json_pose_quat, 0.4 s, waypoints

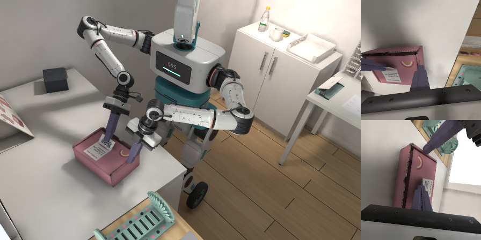R 538 -8 98, 68 27 -68, 70 1 71, 0. L 547 134 92, 27 -20 -94, -4 97 -22, 0. Base. Camera 1056 665 973, -63 -40 -67, -61 79 10
{"right": {"position": [0.538, -0.008, 0.098], "rotation": [0.181, 0.607, 0.686, 0.358], "gripper": 0.000}, "left": {"position": [0.547, 0.134, 0.092], "rotation": [0.135, -0.036, 0.984, -0.107], "gripper": 0.000}, "base": [0.000, 0.000, 0.000]}

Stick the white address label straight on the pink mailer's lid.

{"right": {"position": [0.538, -0.009, 0.096], "rotation": [0.180, 0.608, 0.686, 0.356], "gripper": 0.015}, "left": {"position": [0.546, 0.135, 0.083], "rotation": [0.133, -0.035, 0.985, -0.101]}}
